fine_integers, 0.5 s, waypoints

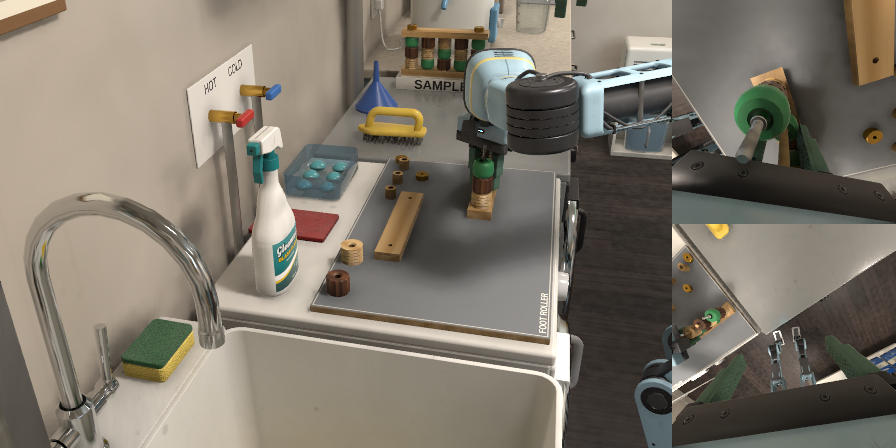R 428 -56 1173, 0 0 -100, 0 -100 0, 110. L 438 280 911, 0 0 -100, 98 -19 0, 37. Base. Camera -92 1441 1509, 53 -69 -48, -80 -59 -3
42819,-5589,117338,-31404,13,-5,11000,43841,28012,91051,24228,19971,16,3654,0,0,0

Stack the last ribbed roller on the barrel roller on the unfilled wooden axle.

42822,-5588,117324,-31405,13,-1,11000,43845,28005,92047,24228,19985,14,4954,-19,10,0
